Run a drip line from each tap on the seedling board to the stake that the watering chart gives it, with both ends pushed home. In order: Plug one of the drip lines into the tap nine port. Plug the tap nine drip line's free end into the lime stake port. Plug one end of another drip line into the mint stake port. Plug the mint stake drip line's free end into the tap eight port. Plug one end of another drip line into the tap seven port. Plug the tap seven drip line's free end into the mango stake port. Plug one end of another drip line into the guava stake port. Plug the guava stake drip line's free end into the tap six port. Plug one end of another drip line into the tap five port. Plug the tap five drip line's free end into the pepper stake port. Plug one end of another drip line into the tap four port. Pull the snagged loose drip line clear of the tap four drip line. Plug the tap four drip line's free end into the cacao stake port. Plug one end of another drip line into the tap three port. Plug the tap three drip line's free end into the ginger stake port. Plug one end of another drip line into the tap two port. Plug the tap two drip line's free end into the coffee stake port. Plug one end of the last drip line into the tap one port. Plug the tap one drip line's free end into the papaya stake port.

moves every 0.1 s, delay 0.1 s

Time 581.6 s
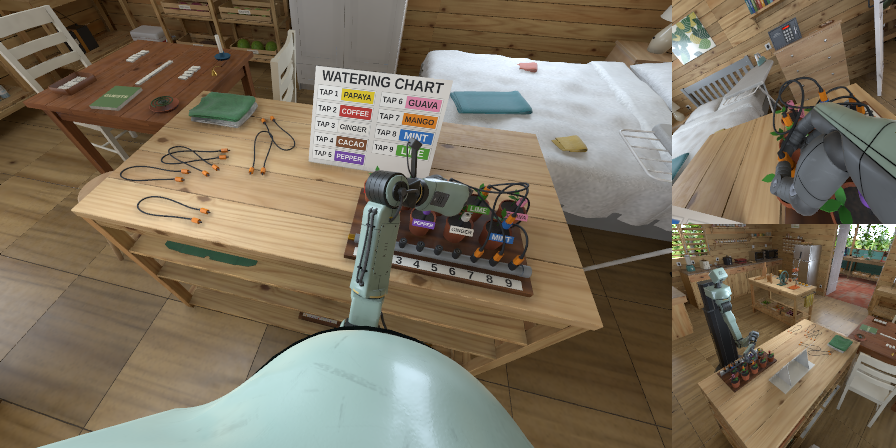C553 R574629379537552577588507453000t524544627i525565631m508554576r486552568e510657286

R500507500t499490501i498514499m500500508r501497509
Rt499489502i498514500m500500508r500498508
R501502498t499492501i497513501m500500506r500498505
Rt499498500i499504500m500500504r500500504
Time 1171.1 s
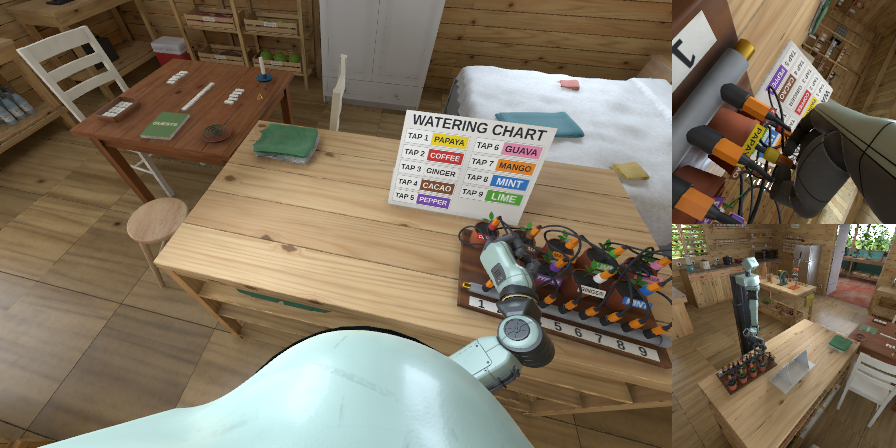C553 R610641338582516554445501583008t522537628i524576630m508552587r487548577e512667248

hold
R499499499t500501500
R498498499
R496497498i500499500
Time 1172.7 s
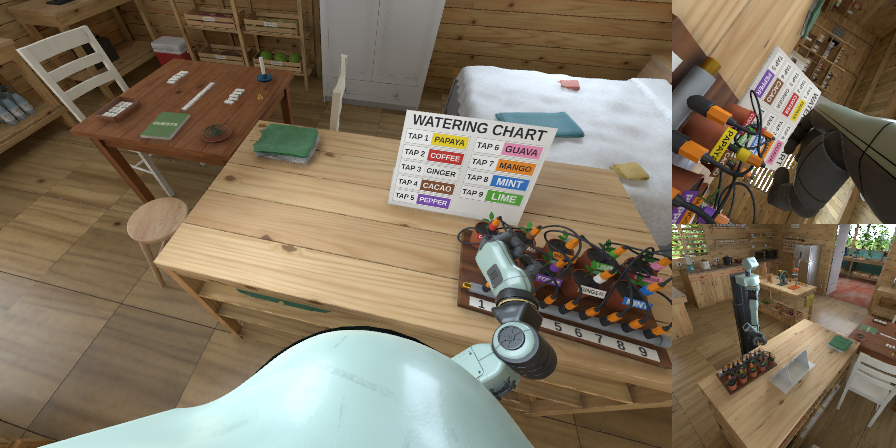C553 R602632332582516554445501583012t522534629i523579631m508553590r487548579e508667246

R494496501500499500500t500496500i500504500
R487492503t500493500i499507500
R481489506500499500500t500489501i499510499
R476487508500498500500t498489504i498510504
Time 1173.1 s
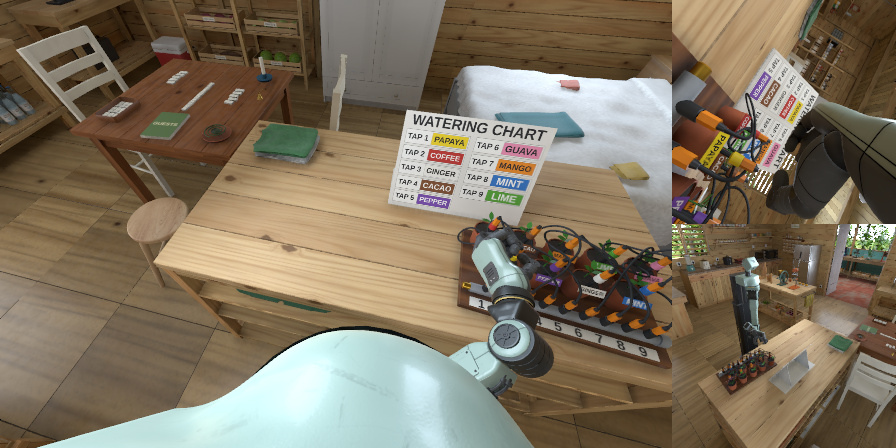C553 R598630333582516555444501583020t522529629i523584631m508553590r487548579e508667246

R469485510500497500500t497489510i498510510
R463486513500495500500t496490514i498507513
R460490516500494500500t499491514i499510514
R460494518500493500500t502490509
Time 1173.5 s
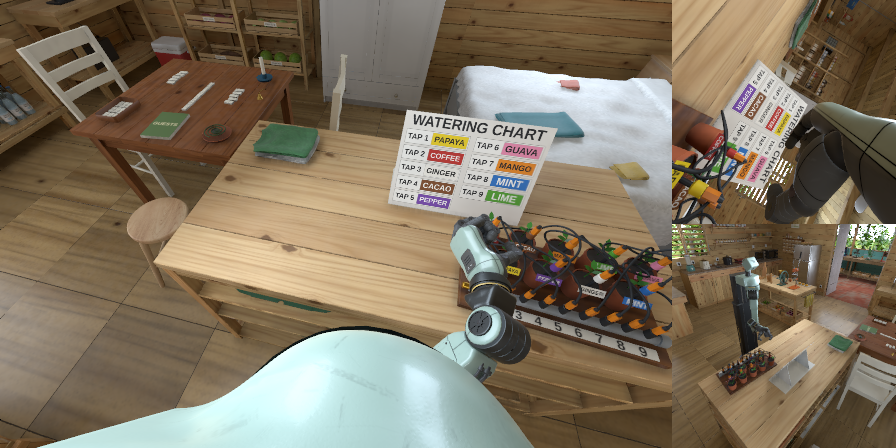C553 R584624338579516559440501580041t519515642i520597643m508553590r487548579e505667245

R459497519500491500500t503490504i500511504
R458500520500490500500t500489501i500511501
R459501520500490501500t502489500i500512500
R461501521500490501500t501488500i500511500
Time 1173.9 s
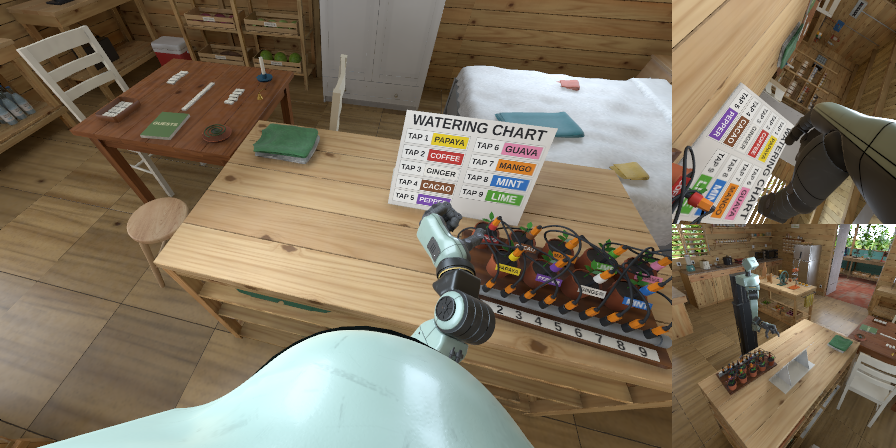C553 R565623347571516568430501572061t520502649i520612650m508553590r487548579e501667244

R461501521500490500500t499488499i500510499
R462501519500490500500t497491499i500507499
R466501516500492501500t498495499i500504499
R471501513500493501500
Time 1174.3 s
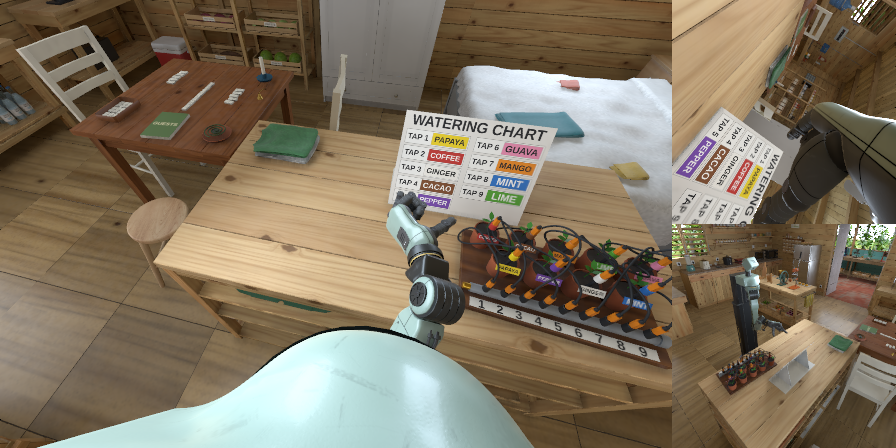C553 R548624356561517577422501562081t520487648i519623649m508553590r487548579e500667243

R478500510500494500500
R485500507500496500500
R493500504500497500500
R498500501
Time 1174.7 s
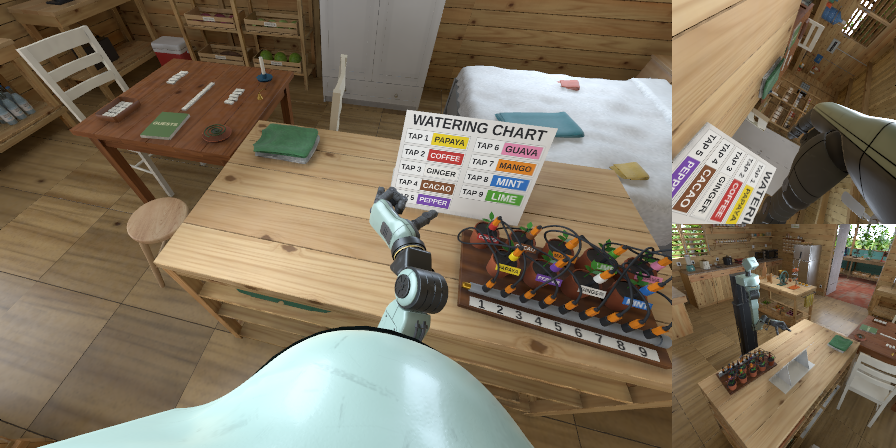C553 R539624360556517581418501557083t519487647i519625648m508553590r487548579e500667243

hold
hold
hold
hold
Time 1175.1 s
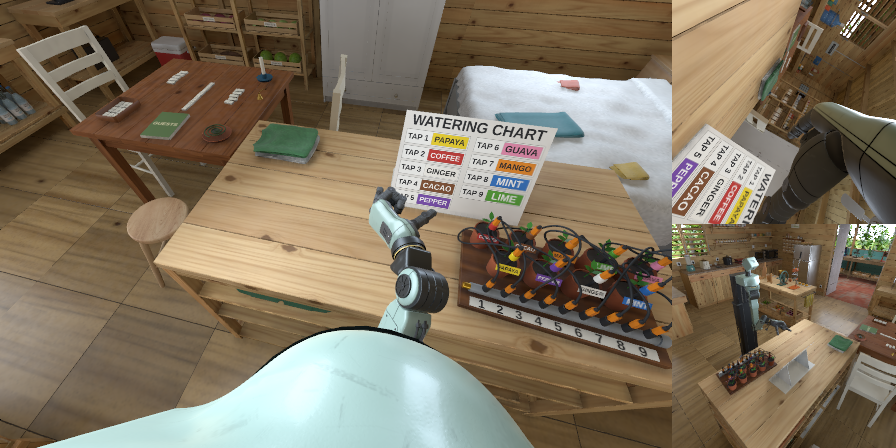C553 R538624361555517582417501556083t519487647i519625648m508553590r487548579e500667243

hold
hold
hold
hold
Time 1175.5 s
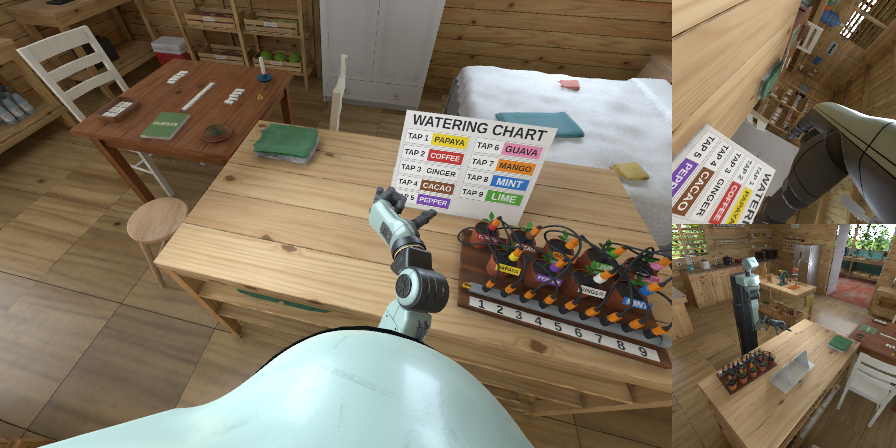C553 R538624361555517582417501556083t519487647i519625648m508553590r487548579e500667243

done
